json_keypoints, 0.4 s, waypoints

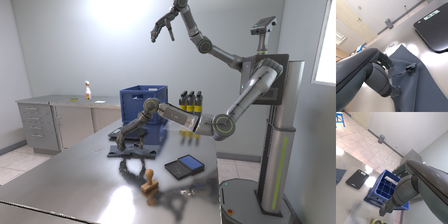R 696 141 612, 0 0 -100, 100 0 0, 114, tips 18 -13 147, 25 124 148, 5 125 149, -15 125 145, -33 123 122. L 753 561 40, 0 2 -100, -98 -22 0, 70, tips 18 -12 148, 25 -99 149, 5 -100 149, -15 -100 144, -33 -103 130. Camera 386 1270 426, 23 -94 -25, -97 -24 -1
{"right": {"points": [696.0, 140.8, 732.5, 628.7, 140.5, 612.6, 762.9, 140.5, 612.3], "thumb": [17.7, -12.7, 147.0], "index": [25.1, 124.1, 148.4], "middle": [4.7, 124.6, 149.1], "ring": [-14.9, 125.1, 144.7], "little": [-33.4, 122.9, 122.4]}, "left": {"points": [753.2, 558.4, 160.0, 708.9, 551.2, 39.9, 796.7, 571.2, 40.1], "thumb": [17.9, -11.5, 148.0], "index": [25.0, -99.2, 149.2], "middle": [4.6, -99.7, 148.8], "ring": [-14.8, -99.8, 144.5], "little": [-32.9, -102.6, 130.3]}}

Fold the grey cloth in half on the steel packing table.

{"right": {"points": [696.3, 140.0, 732.3, 629.1, 139.9, 612.4, 763.3, 139.9, 612.3]}, "left": {"points": [751.4, 562.1, 140.1, 708.6, 552.5, 19.7, 796.5, 572.3, 20.6], "thumb": [17.9, -12.0, 148.0], "index": [25.0, -99.3, 149.1], "middle": [4.6, -99.3, 148.8], "ring": [-14.8, -100.0, 144.5], "little": [-32.7, -102.1, 130.1]}}
